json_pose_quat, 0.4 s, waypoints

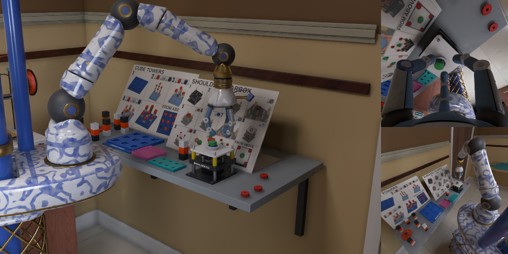R 534 -128 157, 1 0 -100, -80 -60 -1, 40, tips 0 -28 147, 24 13 147, -24 13 147. Base. Camera -137 -1352 583, 40 87 -28, 91 -41 0
{"arm": {"position": [0.534, -0.128, 0.157], "rotation": [0.001, -0.895, 0.447, -0.005], "gripper": 0.040, "thumb": [0.000, -0.028, 0.147], "index": [0.024, 0.013, 0.147], "middle": [-0.024, 0.013, 0.147]}, "base": [0.000, 0.000, 0.000]}

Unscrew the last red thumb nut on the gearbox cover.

{"arm": {"position": [0.538, -0.052, 0.132], "rotation": [0.001, -0.654, 0.756, -0.002], "gripper": 0.039, "thumb": [0.000, -0.027, 0.147], "index": [0.023, 0.013, 0.147], "middle": [-0.023, 0.013, 0.147]}}
